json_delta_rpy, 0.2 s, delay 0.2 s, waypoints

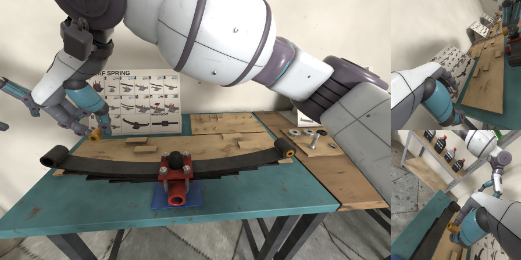R 572 193 213, 25 -10 -96, 1 100 -9, 5, tips 20 40 154, 24 75 155, 9 56 79. L 712 493 185, 17 -20 -97, -63 73 -26, 57, tips 21 -19 153, 30 -97 155, 6 -96 155. Base. Head -4 31. Camera 273 -6 385, 85 -6 -52, -7 -100 0

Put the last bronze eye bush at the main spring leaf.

{"right": {"position": {"x": -63.3, "y": 101.1, "z": -12.0}, "rotation": {"roll": 1.1, "pitch": -0.3, "yaw": 1.2}, "grip": 0.00, "thumb": {"thumb_x": 2.9, "thumb_y": 18.4, "thumb_z": -5.2}, "index": {"index_x": 2.9, "index_y": -18.1, "index_z": -6.1}, "middle": {"middle_x": 0.0, "middle_y": 0.1, "middle_z": 0.1}}, "left": {"position": {"x": -0.3, "y": 0.1, "z": -0.3}, "thumb": {"thumb_x": 0.0, "thumb_y": -0.3, "thumb_z": 0.0}, "index": {"index_x": 0.0, "index_y": -0.8, "index_z": -0.3}, "middle": {"middle_x": 0.0, "middle_y": 0.1, "middle_z": 0.0}}, "base": {"forward": 0.0, "left": -0.1, "turn_left": 0.0}}
